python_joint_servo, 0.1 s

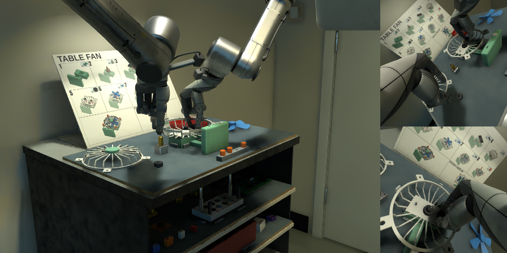R joints 82 32 -123 101 24 -55 127, 632 -62 62, 0 -1 -100, 100 1 0, 7, tips 16 33 134, 17 65 135, 7 47 74, -11 44 66. L joints 78 55 -125 125 2 -51 114, 520 145 112, 0 0 -100, -94 35 0, 17, tips 15 -27 134, 16 -74 136, 7 -47 80, -11 -43 71. Torso joints 834. Camera -245 675 346, 75 -62 -25, -64 -77 -2
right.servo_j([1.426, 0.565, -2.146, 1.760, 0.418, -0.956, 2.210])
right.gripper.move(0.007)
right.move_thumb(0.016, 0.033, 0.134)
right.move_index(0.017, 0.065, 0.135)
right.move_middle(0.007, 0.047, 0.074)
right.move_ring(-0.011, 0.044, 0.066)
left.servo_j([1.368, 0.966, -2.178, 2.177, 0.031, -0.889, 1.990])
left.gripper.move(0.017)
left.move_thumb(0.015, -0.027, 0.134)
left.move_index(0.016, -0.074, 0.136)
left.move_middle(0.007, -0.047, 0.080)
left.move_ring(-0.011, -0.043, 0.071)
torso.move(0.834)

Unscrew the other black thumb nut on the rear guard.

right.servo_j([1.421, 0.656, -2.193, 1.675, 0.118, -0.515, 1.970])
right.gripper.move(0.000)
right.move_thumb(0.017, 0.049, 0.130)
right.move_index(0.019, 0.052, 0.131)
right.move_middle(0.007, 0.047, 0.071)
right.move_ring(-0.011, 0.045, 0.063)
left.servo_j([1.367, 0.965, -2.178, 2.175, 0.031, -0.889, 1.990])
left.move_thumb(0.014, -0.027, 0.134)
left.move_ring(-0.011, -0.044, 0.070)
